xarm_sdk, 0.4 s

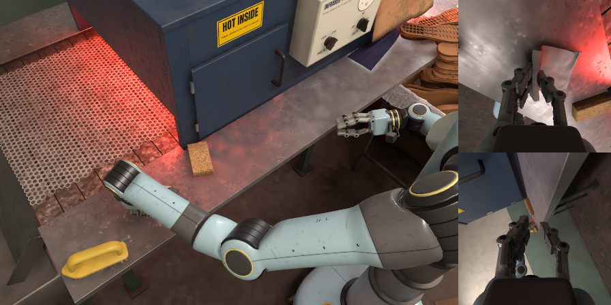R 415 -114 46, 60 77 -23, -37 0 -93, 20. L 558 512 25, 16 -12 -98, 74 -64 20, 3. Camera 38 615 934, 47 -36 -81, -61 -79 0
right.set_servo_cartesian([414.9, -113.9, 46.4, -104.1, 16.3, -42.0])
right.set_gripper_position(160)
left.set_servo_cartesian([557.9, 511.7, 24.6, 168.4, -1.0, 49.2])
left.set_gripper_position(27)

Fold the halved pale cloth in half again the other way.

right.set_servo_cartesian([414.8, -114.1, 46.4, -104.1, 16.3, -42.0])
left.set_servo_cartesian([541.6, 506.9, 24.0, 160.2, -1.8, 64.4])
left.set_gripper_position(46)
